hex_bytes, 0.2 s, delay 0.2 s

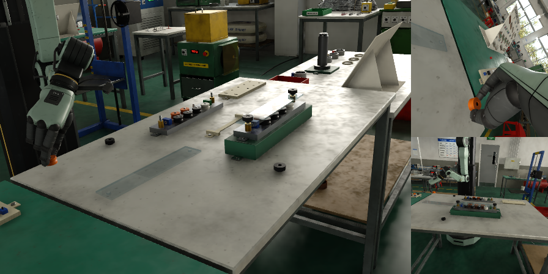R -399 381 894, -34 94 -4, -6 -7 -100, 11, tips 18 33 148, 21 75 150, 8 53 77, -13 50 69. Base. Camera 435, -2 37 93, 100 6 0

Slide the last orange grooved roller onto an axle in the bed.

80C7C87A67F68037E5FFF800800800800800800800800800800800800800800800
